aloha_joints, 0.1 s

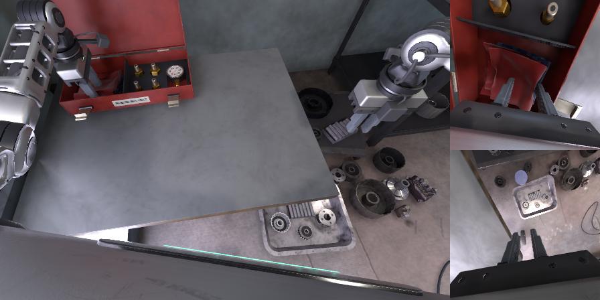R joints 90 52 -110 99 -93 70 -139, 448 -259 81, 0 0 -100, 12 -99 0, 24. L joints 39 32 -6 61 29 -97 -82, 516 443 37, 5 2 -100, -95 -31 -6, 44. Torso joints 459. Base. Head 8 60. Camera 106 9 495, 50 7 -87, 14 -99 0
[0.682, 0.561, -0.112, 1.062, 0.506, -1.701, -1.434, 0.40, 1.572, 0.904, -1.914, 1.719, -1.624, 1.229, -2.434, 0.21, 0.459, 0.000, 0.000, 0.000, 0.138, 1.047]

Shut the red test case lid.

[0.683, 0.561, -0.113, 1.061, 0.506, -1.701, -1.434, 0.47, 1.572, 0.904, -1.914, 1.720, -1.624, 1.229, -2.434, 0.21, 0.459, 0.000, 0.000, 0.000, 0.138, 1.047]
